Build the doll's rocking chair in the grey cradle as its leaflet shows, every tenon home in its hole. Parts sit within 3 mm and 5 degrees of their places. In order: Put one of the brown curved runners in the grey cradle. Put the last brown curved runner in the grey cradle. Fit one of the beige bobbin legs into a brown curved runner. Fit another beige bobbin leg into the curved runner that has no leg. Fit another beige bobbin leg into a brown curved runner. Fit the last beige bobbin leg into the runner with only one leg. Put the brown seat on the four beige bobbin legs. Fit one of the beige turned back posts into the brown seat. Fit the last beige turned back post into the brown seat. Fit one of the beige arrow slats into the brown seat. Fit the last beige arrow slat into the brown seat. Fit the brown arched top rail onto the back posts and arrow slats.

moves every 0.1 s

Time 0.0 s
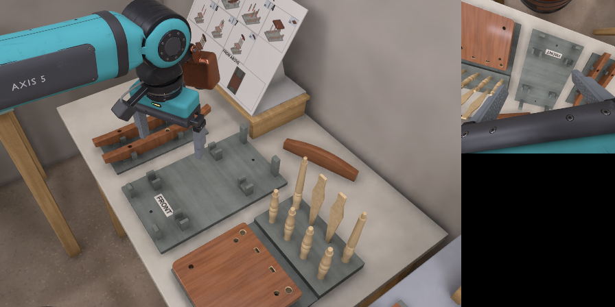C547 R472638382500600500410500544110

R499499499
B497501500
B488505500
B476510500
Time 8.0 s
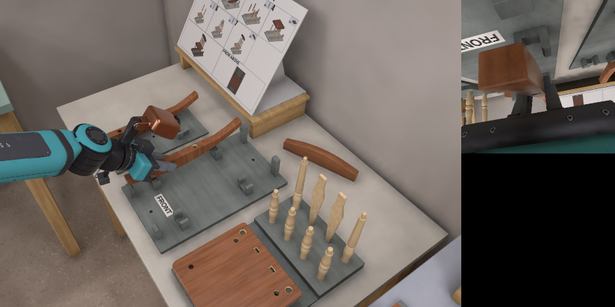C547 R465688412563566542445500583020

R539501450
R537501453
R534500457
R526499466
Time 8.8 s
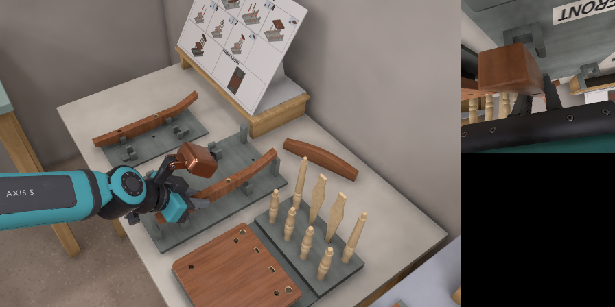C547 R484689388563566542445500584020

hold
hold
R499501500
R499505500
R499510500
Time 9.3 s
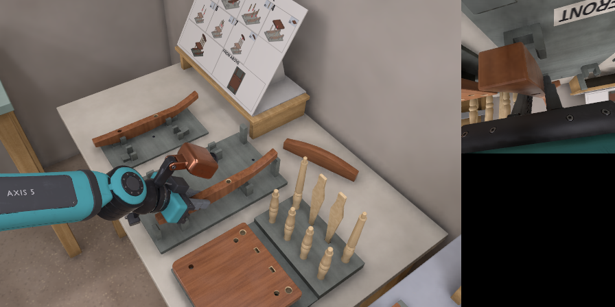C547 R484690388563566541445500584020

R499512500
R499513500
R499512500
R499509499
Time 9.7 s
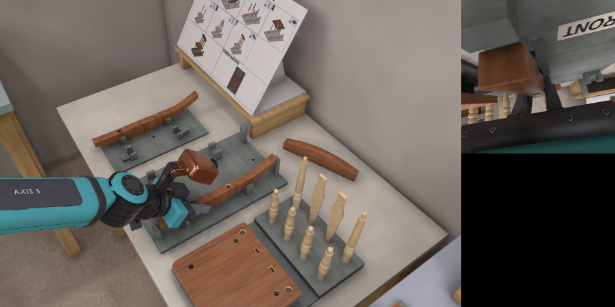C547 R484695388563566542445500584020

R499507499
hold
hold
hold
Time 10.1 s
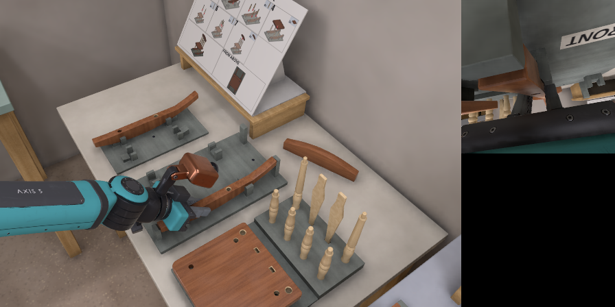C547 R484697388563566541445500584020

R499498500500500500524
hold
hold
hold
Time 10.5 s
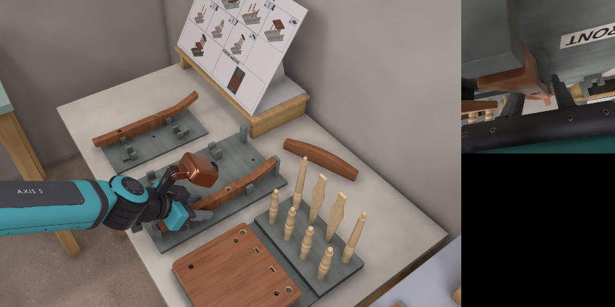C547 R484697388563566541445500584044

R499498499
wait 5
R498499500
hold
hold
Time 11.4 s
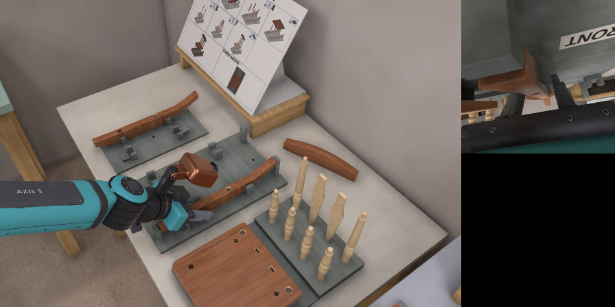C547 R484697388563566541445500584044

hold
R499494499
R498490499
R497484498
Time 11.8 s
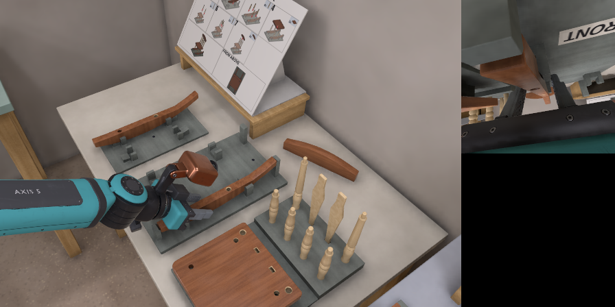C547 R484695388563566541445500584044

R495481498
R494477497
R492475500
R484476511
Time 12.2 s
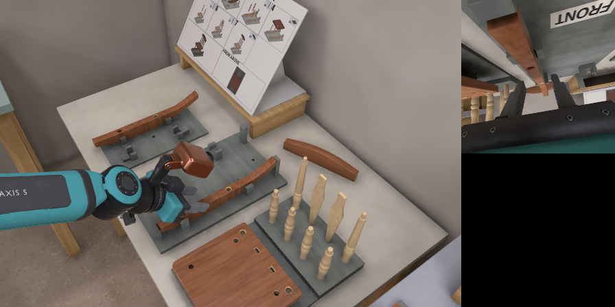C547 R482687388563566542445500584044

R474480525
R465488539
R460494547
R459499551
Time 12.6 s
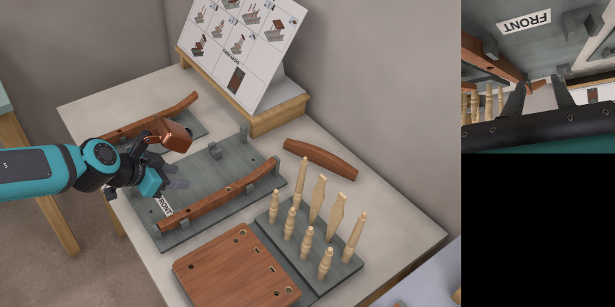C547 R469684402563566541445500584044

R458500552
R458501552
R458501551
R458500551
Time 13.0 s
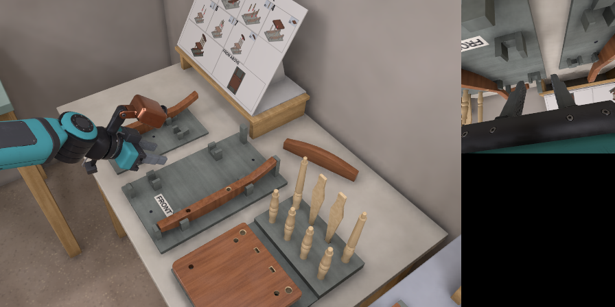C547 R454684422563566541445500584044

R459500551
R459501551
R459501551
R461504550
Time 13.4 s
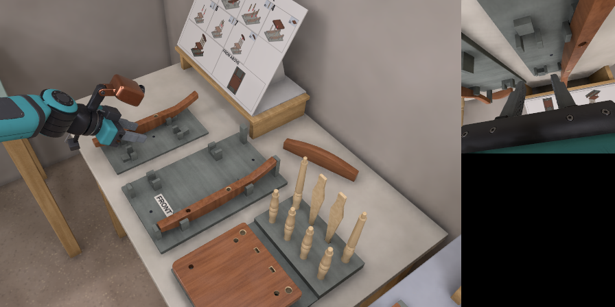C547 R439685441563566541445500584044

R465508547
R477519536
R490528524
R500530513501500500500
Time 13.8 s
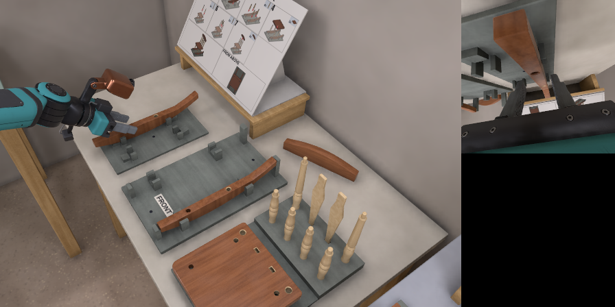C547 R432693454563566541445500584044

R504525506
R503513502
R502505499
hold
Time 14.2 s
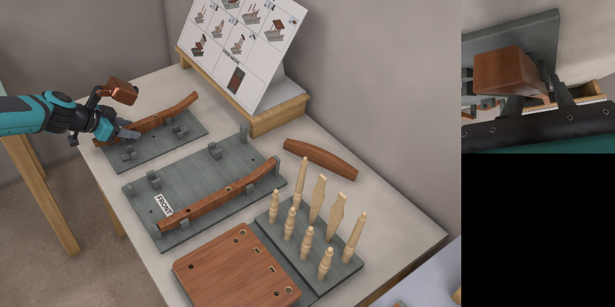C547 R433699455563565541445500584044

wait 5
R501498499
hold
hold
hold
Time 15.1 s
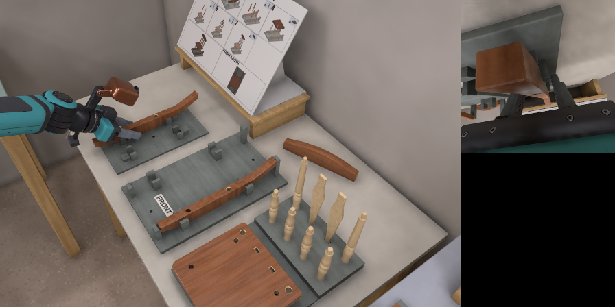C547 R433698455563566541445500584044

R500499499500500500460
R500499499500500500460
R500499499500500500460
hold
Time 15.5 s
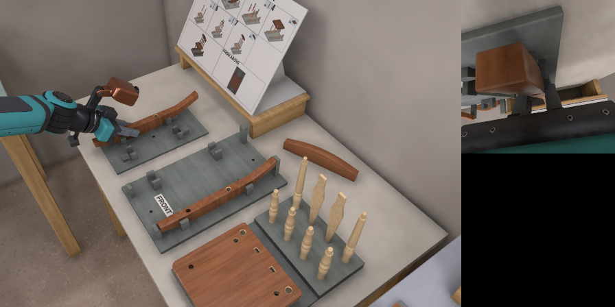C547 R433698455563566541445500584020

hold
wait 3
R499488500
R500478499
R504468494
